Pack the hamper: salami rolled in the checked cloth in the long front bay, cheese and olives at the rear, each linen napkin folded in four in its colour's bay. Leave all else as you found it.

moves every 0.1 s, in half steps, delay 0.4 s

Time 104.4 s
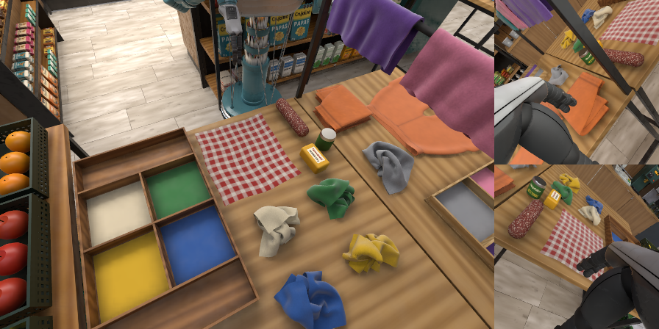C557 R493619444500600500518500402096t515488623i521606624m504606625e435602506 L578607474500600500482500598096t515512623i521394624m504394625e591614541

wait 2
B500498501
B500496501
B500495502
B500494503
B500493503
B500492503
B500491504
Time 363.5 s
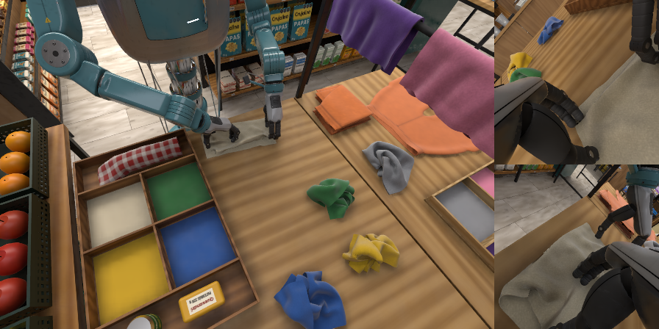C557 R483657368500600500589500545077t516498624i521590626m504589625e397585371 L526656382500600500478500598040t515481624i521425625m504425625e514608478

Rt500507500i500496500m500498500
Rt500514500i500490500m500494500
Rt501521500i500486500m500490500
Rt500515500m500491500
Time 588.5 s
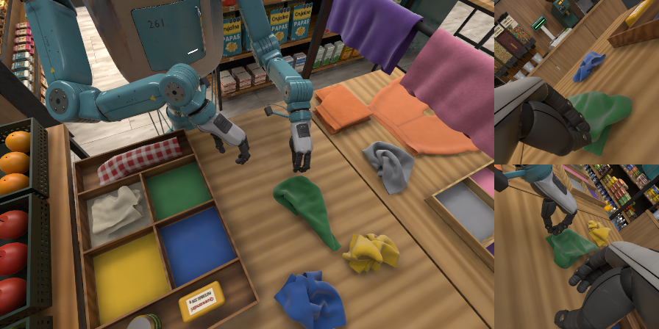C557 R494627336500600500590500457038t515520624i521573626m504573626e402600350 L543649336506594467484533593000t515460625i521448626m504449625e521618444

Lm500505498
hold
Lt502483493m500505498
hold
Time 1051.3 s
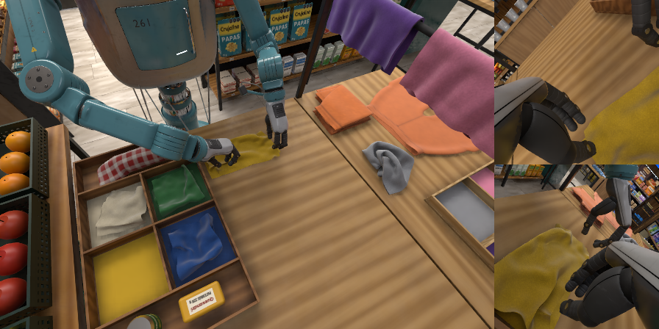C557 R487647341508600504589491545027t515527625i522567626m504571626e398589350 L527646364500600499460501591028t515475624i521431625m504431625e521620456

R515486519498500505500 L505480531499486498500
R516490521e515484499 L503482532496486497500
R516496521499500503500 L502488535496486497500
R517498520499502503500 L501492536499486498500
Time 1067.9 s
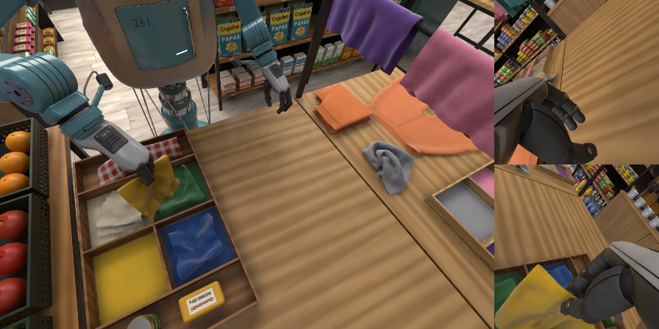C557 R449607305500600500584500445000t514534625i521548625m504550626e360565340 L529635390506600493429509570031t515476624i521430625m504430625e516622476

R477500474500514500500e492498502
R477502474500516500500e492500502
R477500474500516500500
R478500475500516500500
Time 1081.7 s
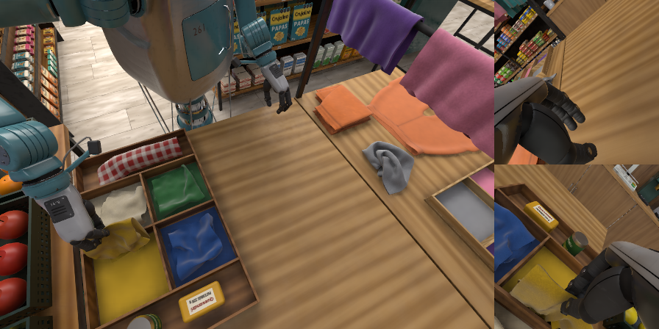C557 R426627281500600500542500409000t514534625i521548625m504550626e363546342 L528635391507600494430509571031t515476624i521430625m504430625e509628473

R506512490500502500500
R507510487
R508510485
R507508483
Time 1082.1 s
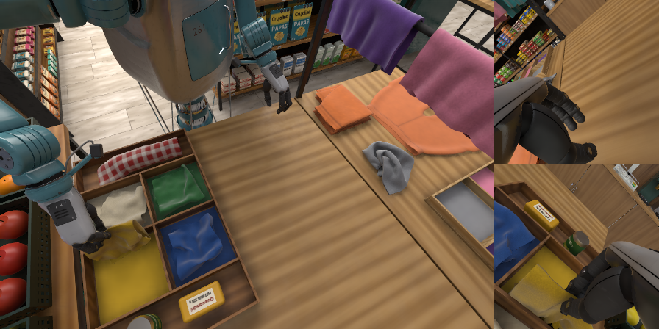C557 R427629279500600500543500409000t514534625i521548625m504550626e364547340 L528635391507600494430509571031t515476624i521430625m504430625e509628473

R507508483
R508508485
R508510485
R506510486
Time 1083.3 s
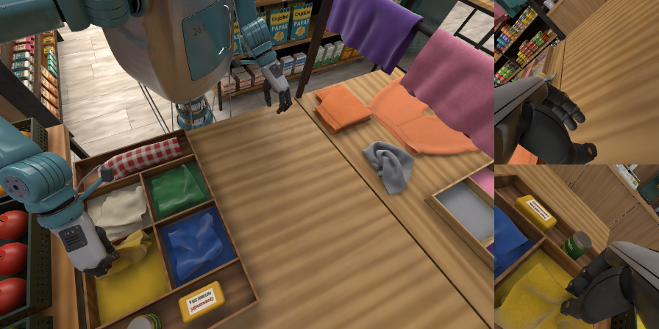C557 R431636270500600499542500409000t514534625i521548625m504550626e371551330 L528635391507600494430509571031t515476624i521430625m504430625e509628473

R506510486
R507510487
R506512486
R504514487
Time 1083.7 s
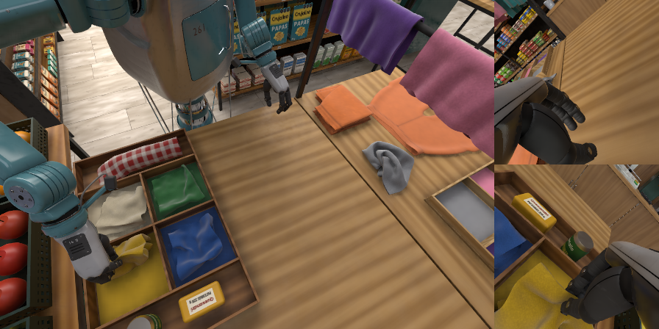C557 R433638267500600500542500409000t514534625i521548625m504550626e374552327 L528635391507600494430509571031t515476624i521430625m504430625e509628473

R504514487
R505512488
R506508490
R504506491
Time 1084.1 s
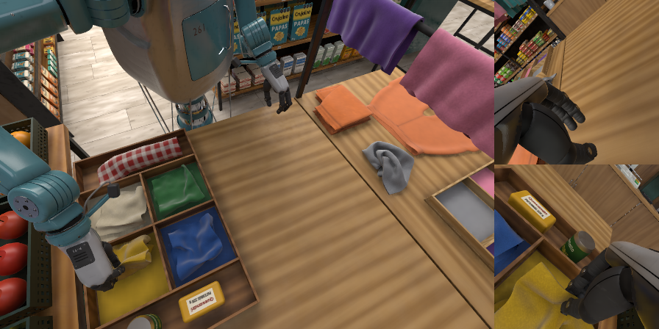C557 R434641264500600500542500409000t514534625i521548625m504550626e377553325 L528635391507600494430509571031t515476624i521430625m504430625e509628473

hold
hold
hold
R500500500
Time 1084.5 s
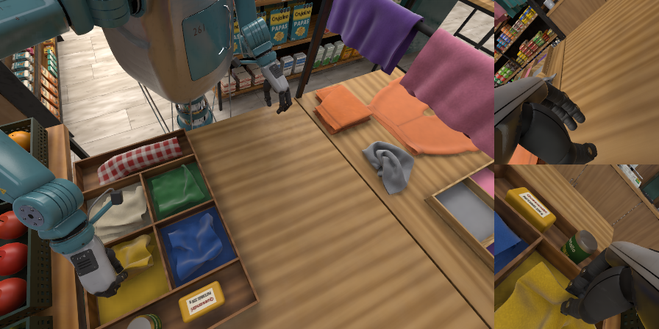C557 R435643261500600499542500409000t514534625i521548625m504550626e379554323 L528635391507600494430509571031t515476624i521430625m504430625e509628473

hold
R501502497
R503504496
R503506494
R504506491
R504506491
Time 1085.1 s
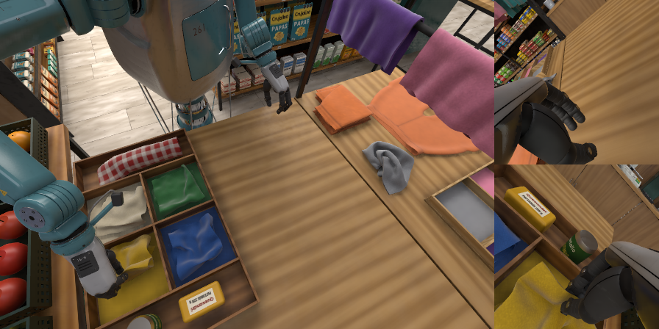C557 R435643261500600499542500409000t514534625i521548625m504550626e379554322 L528635391507600494430509571031t515476624i521430625m504430625e509628473

R503506492
R503508492502500499500
R504508491
R504506491500500500500
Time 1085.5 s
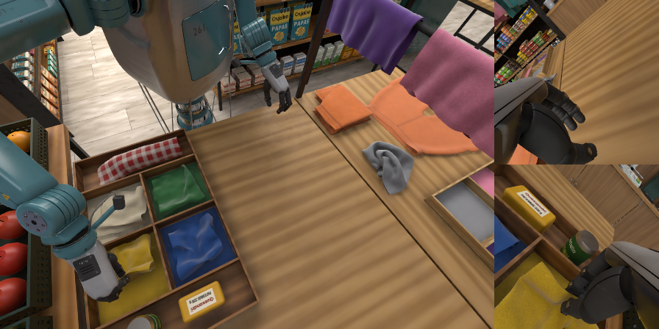C557 R436645259500600499542500409000t514534625i521548625m504550626e381555321 L528635391507600494430509571031t515476624i521430625m504430625e509628473

R503508494
R503508494
R503508492
R503508492
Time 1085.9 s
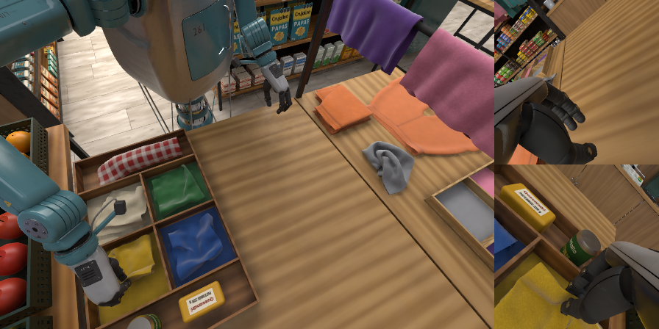C557 R437646258500600500542500409000t514534625i521548625m504550626e383556320 L528635391507600494430509571031t515476624i521430625m504430625e509628473

R503508494
R503508494
R503510494
R503510494
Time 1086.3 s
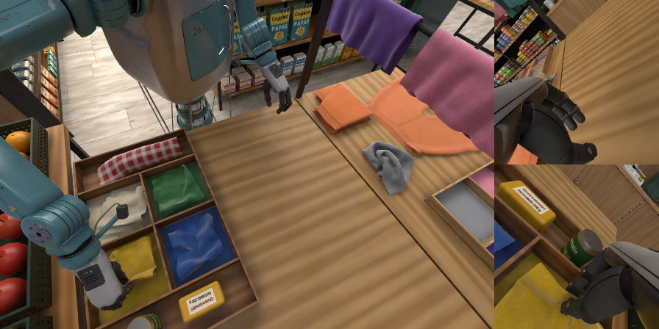C557 R438648256500600500542500409000t514534625i521548625m504550626e385557318 L528635391507600494430509571031t515476624i521430625m504430625e509628473

R503510494
R502508495
R500506496
hold
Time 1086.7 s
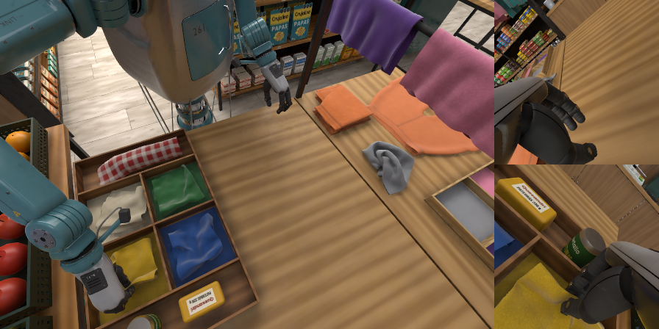C557 R438650255500600500542500409000t514534625i521548625m504550626e387557317 L528635391507600494430509571031t515476624i521430625m504430625e509628473

hold
hold
R501498502t504527489i498485493m500491495
Rt503514495i499498498m500502498
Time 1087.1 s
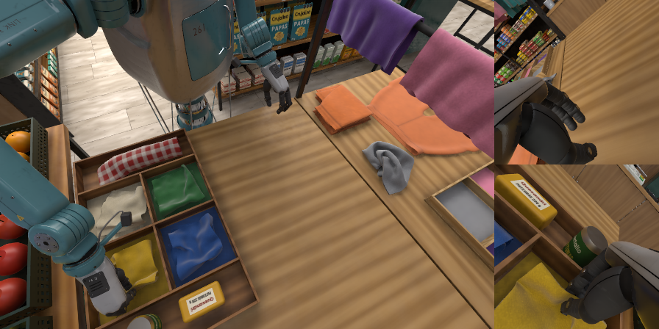C557 R439651254500600500542500409000t514534625i521548625m504550626e388558316 L528635391507600494430509571031t515476624i521430625m504430625e509628473

R499498503t502497499i500514501m500516501
R497496504t501489499i500520500m501519499
R497494504t501485500i500520500m500516499
R500496504t500491500i500510500m500507499
R501496502m500505501
R501498502m500504501
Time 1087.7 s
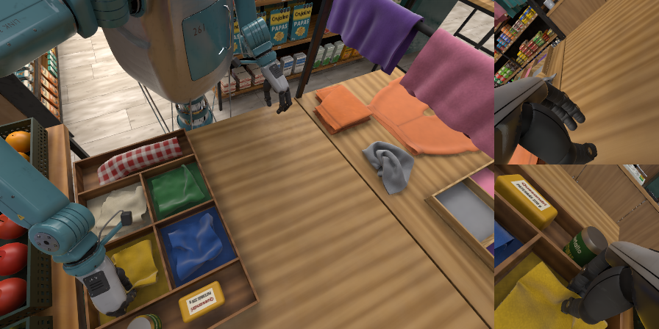C557 R439651254500600500542500409002t515537624i521552625m504555626e388558316 L528635391507600494430509571031t515476624i521430625m504430625e509628473

Rm500504501
hold
Rm500503501
hold
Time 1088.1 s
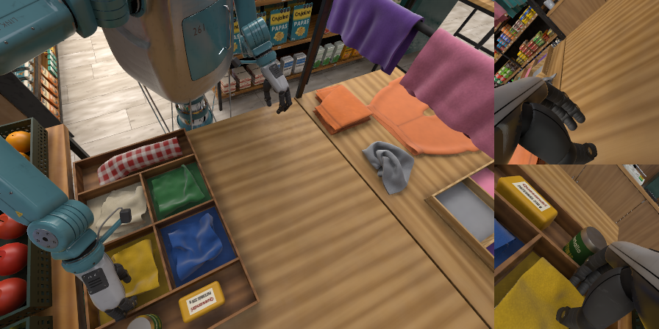C557 R438650255500600500542500409030t515524624i521570625m504568625e387557317 L528635391507600494430509571031t515476624i521430625m504430625e509628473

hold
R500492500
R500484500
R498476501
R496470505m500499500
R497468506m500498500
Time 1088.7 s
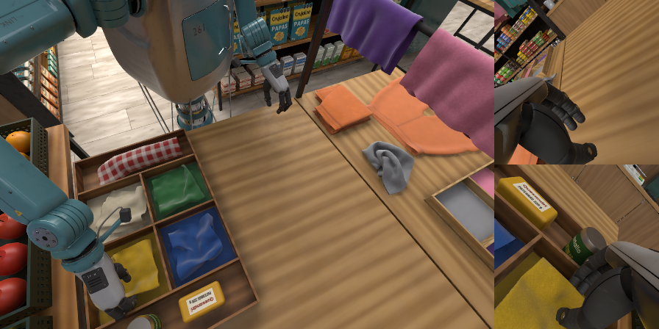C557 R438649255500600500542500409031t515524624i521570625m504570626e386557317 L528635391507600494430509571031t515476624i521430625m504430625e509628473

R497468508
R495468507
R494470510
R495472512e478496518
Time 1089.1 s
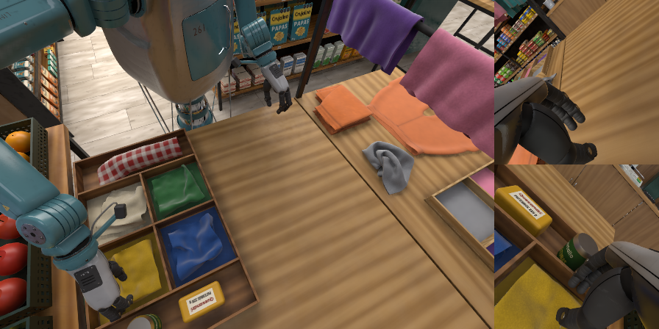C557 R438643256500600500542500409032t515524624i521570625m504571626e383555320 L528635391507600494430509571031t515476624i521430625m504430625e509628473

R495472512
R494472514
R492472515
R490474516
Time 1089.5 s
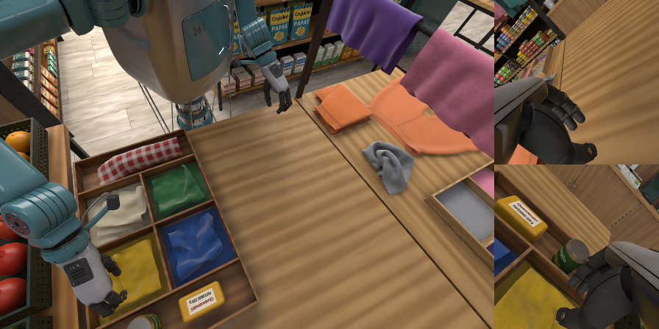C557 R437637258500600500542500409031t515524624i521570625m504570626e379554323 L528635391506600494430509571031t515476624i521430625m504430625e509628473

R491474518
R491474521
R490474523
R488476524
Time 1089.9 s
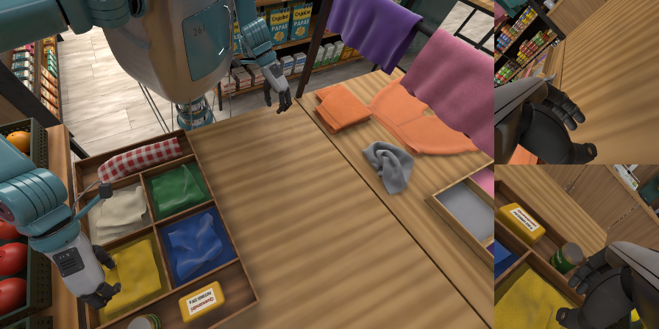C557 R435631261500600500542500409031t515524624i521570625m504570626e375553326 L528635391507600493430509571031t515476624i521430625m504430625e509628473

R488476524
R489476526e476496528
R489478526
R490484523
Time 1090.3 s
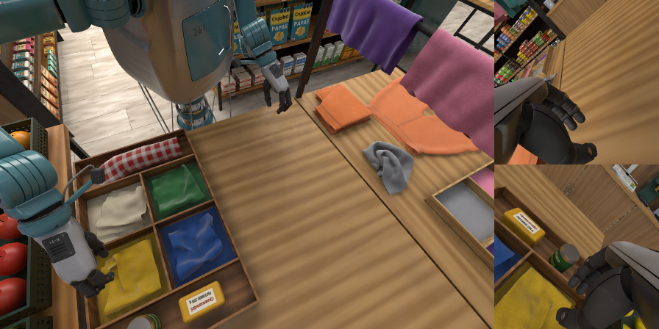C557 R433625266500600500542500409031t515524624i521570625m504570626e370550332 L528635391506600494430509571031t515476624i521430625m504430625e509628473

R491490518
R496494509
hold
hold
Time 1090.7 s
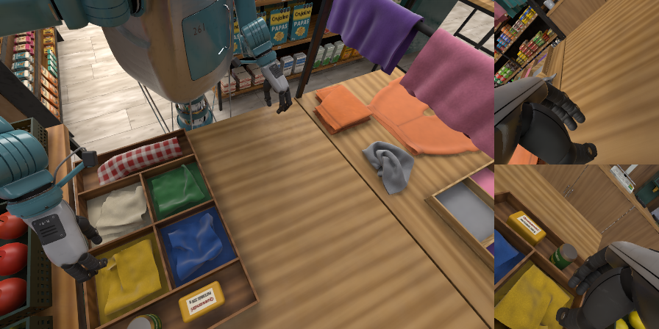C557 R430620272500600500542500409031t515524624i521570625m504570626e366549337 L528635391506600494430509571031t515476624i521430625m504430625e509628473

R511500503t500497500i500503500m500503499
R522500507t500493500i500507500m500507499
R532500510
R540502513m500504500
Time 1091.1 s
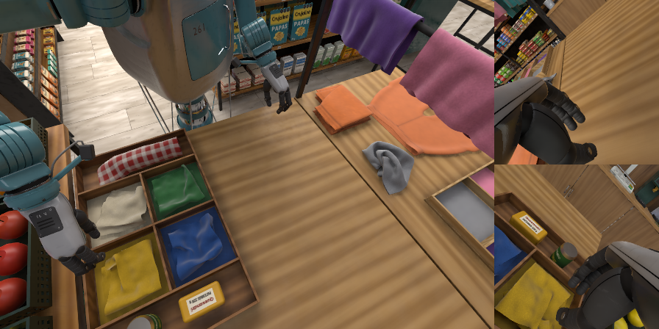C557 R430620273500600500542500409031t515524624i521570625m504570626e365548338 L528635391506600494430509571031t515476624i521430625m504430625e509628473

R544502515
R544502515
R542504516
R542504516
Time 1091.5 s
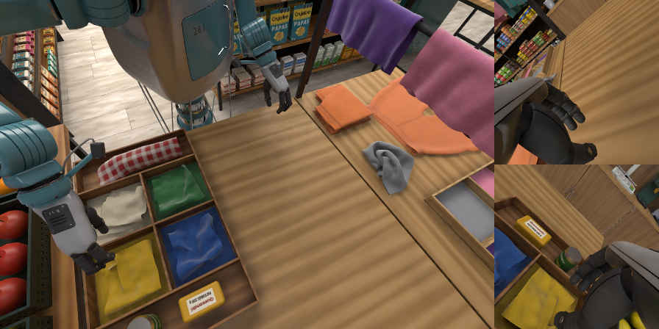C557 R436620275500600500542500409044t515518624i521576625m504576625e367549335 L528635391507600494430509571031t515476624i521430625m504430625e509628473

R544504515502500499500
R544504515
R541506515
R541508515
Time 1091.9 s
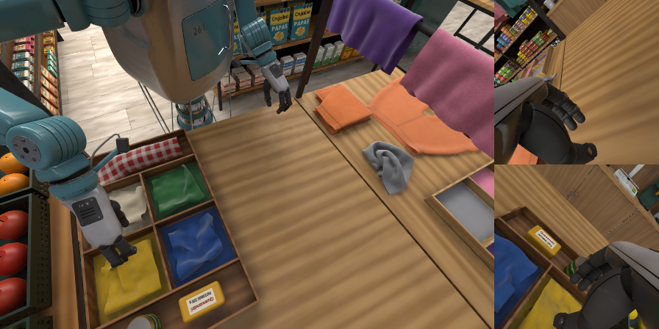C557 R445620278500600500542500409045t515517624i521577625m504577625e371551330 L528635391507600494430509571031t515476624i521430625m504430625e509628473

R541510515
R544512515
R542514516
R540514515
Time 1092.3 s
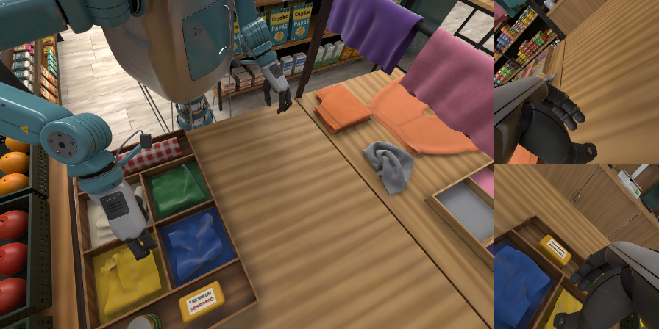C557 R455622282500600501542500409045t515517624i521577625m504577625e377552325 L528635391507600494430509571031t515476624i521430625m504430625e509628473

R532512510
R524510508
hold
hold
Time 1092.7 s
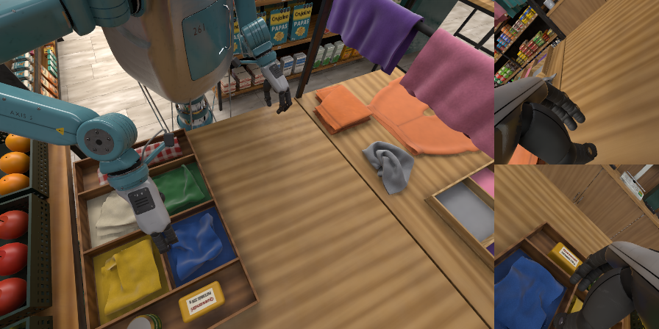C557 R463624284500600501542501409045t515517624i521577625m504577625e382554320 L528635391507600494430509571031t515476624i521430625m504430625e509628473

R500500500
hold
R503500501
R507502501
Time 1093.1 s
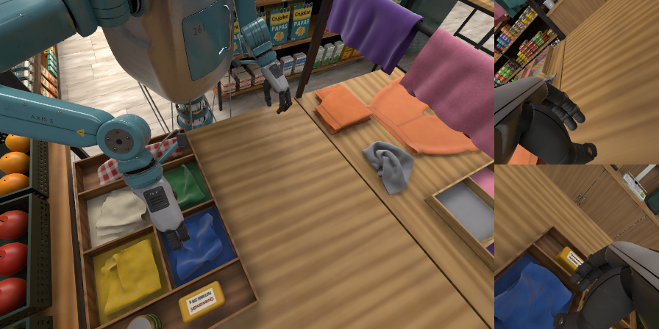C557 R467626286500600501542500409045t515517624i521577625m504577625e386555317 L528635391507600494430509571031t515476624i521430625m504430625e509628473

R513506502
R520512503
R524516503
R526518502
R524518503
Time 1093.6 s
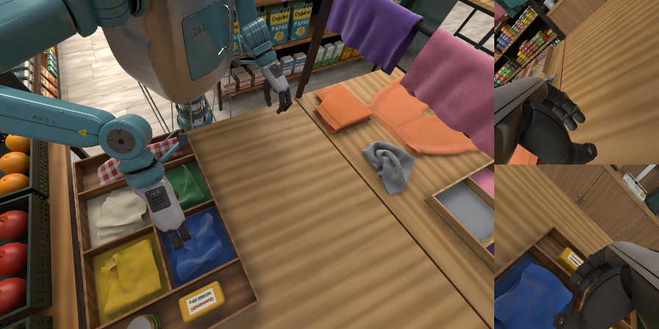C557 R468626286500600501542500409045t515517624i521577625m504577625e387555317 L528635391507600494430509571031t515476624i521430625m504430625e509628473

R522518504
R520520503
R517522502
R517522502
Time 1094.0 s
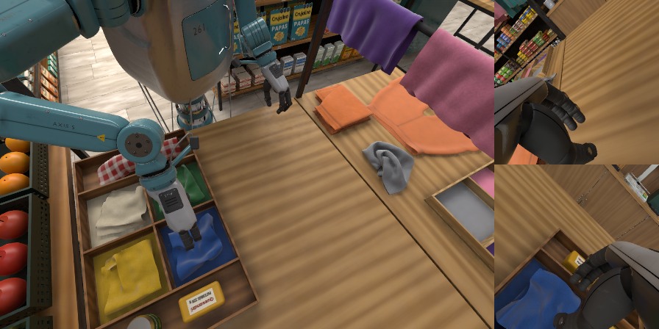C557 R473630287500600501542501409045t515517624i521577625m504577625e392557314 L528635391507600494430509571031t515476624i521430625m504430625e509628473

R514522502
R510522502498498501500
R507524501
R506528499
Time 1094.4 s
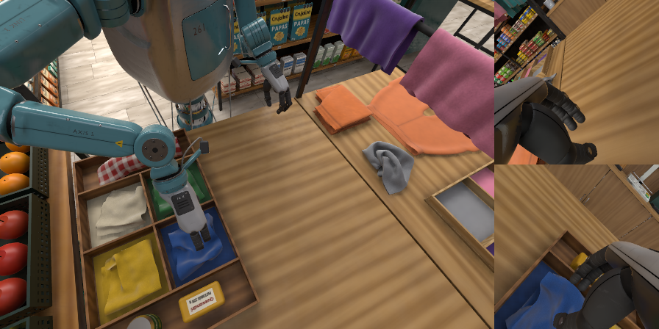C557 R477635287500600501542501409045t515517624i521577625m504577625e398559311 L528635391507600494430509571031t515476624i521430625m504430625e509628473

R506528499
R504528498
R500528500
R500528500
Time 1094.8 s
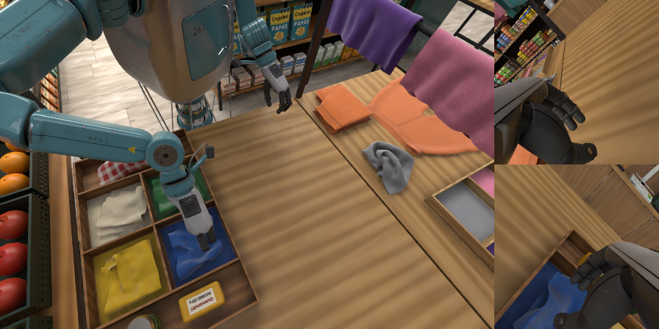C557 R479640287500600500543500410045t515517624i521577625m504577625e402561310 L528635391507600494430509571031t515476624i521430625m504430625e509628473

R500528500
R500528500e512504496
R500522500e512502496
R502514499e508502498
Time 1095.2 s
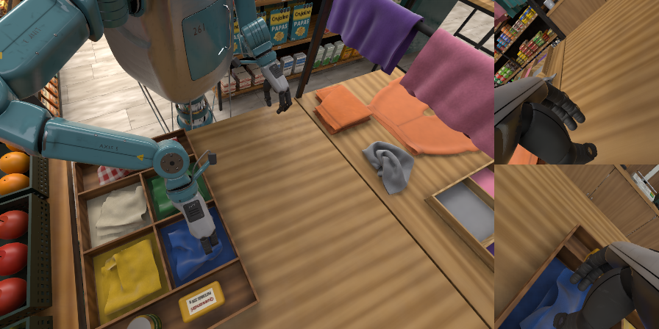C557 R480646287500600500543500410045t515517624i521577625m504577625e404563309 L528635391507600494430509571031t515476624i521430625m504430625e509628473

R500508500
hold
hold
hold
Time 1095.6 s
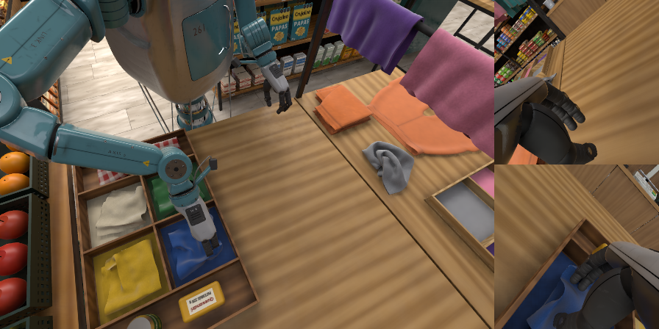C557 R480651287500600500543500410045t515517624i521577625m504577625e407564309 L528635391507600493430509571031t515476624i521430625m504430625e509628473

hold
R500504500499502498500
R500512500495502496500
R499514503494500497500
R498508501
R500504500
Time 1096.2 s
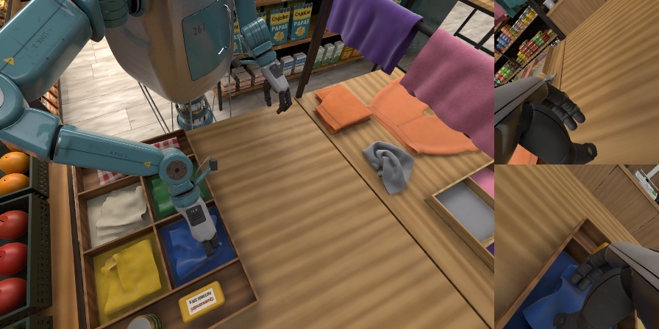C557 R480651287500600500543500409045t515517624i521577625m504577625e407565309 L528635391507600494430509571031t515476624i521430625m504430625e509628473

R500504500
R500504500
R500504500
R500504500
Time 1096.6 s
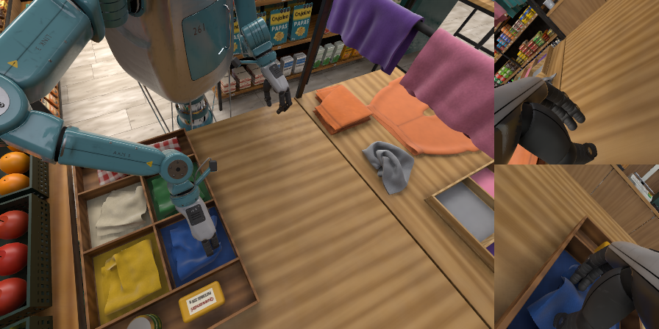C557 R480653287502600497542496409045t515517624i521577625m504577625e407566309 L528635391507600494430509571031t515476624i521430625m504430625e509628473

hold
Rt500500501
R500502500
hold
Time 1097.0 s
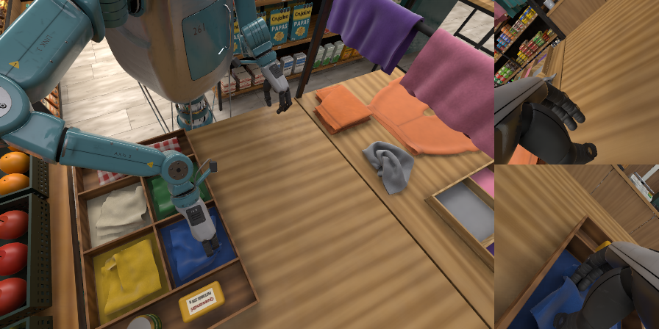C557 R480654287502600497542496409045t515517624i521577625m504577625e408566309 L528635391507600494430509571031t515476624i521430625m504430625e509628473

R500504500t500499500
hold
R500502500
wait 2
Rt500493500i500506500m500506500
R501502497t500486500i500511500m500511500
R502502495t500478499i500516500m500516500
R502502495t501479498i500516499m500514500
R502502495t501484498i500513499m500512500
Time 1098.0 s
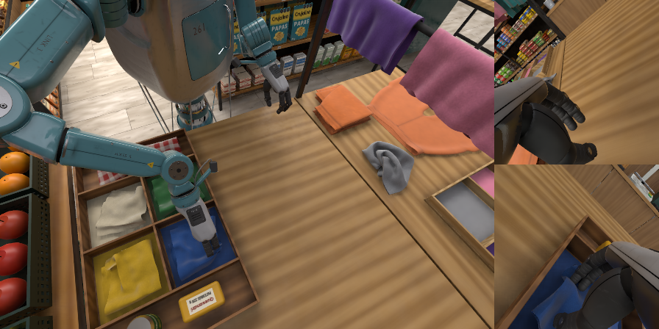C557 R480654287502600497542497409047t515516624i521578625m504578625e408566309 L528635391507600494430509571031t515476624i521430625m504430625e509628473

R503502494t500498500m500507500
Rt500506501i500499500m500504500
Rt500508501i500496500
R500502500i500496501m500500501
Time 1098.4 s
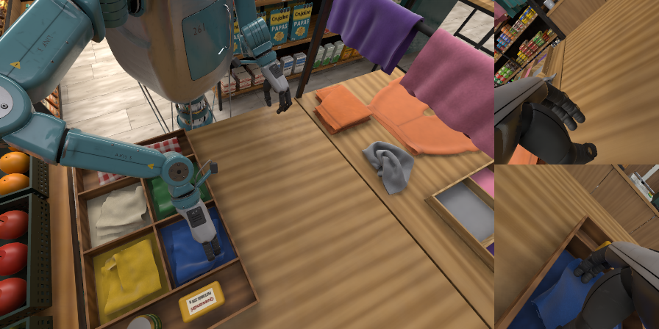C557 R480654286502600497542497409089t516492623i521597625m504595625e408566309 L528635391507600494430509571031t515476624i521430625m504430625e509628473

R500504500m500499500
Rm500498500
R500504500i500499500m500498500
Rm500497500
